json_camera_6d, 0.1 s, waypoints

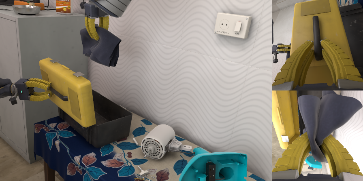R -172 -238 1206, -2 88 48, 77 -30 57, 6. L -393 -1 1220, 98 4 -17, 5 88 47, 18. Camera 695, 8 -93 -37
{"right": {"position": [-0.172, -0.238, 1.206], "rotation": [-0.642, -0.379, 0.667, 0.767, -0.297, 0.569], "gripper": 0.006}, "left": {"position": [-0.393, -0.001, 1.220], "rotation": [-0.168, 0.473, -0.865, 0.051, 0.880, 0.472], "gripper": 0.018}}

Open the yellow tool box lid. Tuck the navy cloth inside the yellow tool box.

{"right": {"position": [-0.175, -0.210, 1.217], "rotation": [-0.637, -0.383, 0.668, 0.770, -0.297, 0.564], "gripper": 0.005}, "left": {"position": [-0.392, 0.000, 1.221], "rotation": [-0.169, 0.469, -0.867, 0.049, 0.882, 0.468], "gripper": 0.000}}
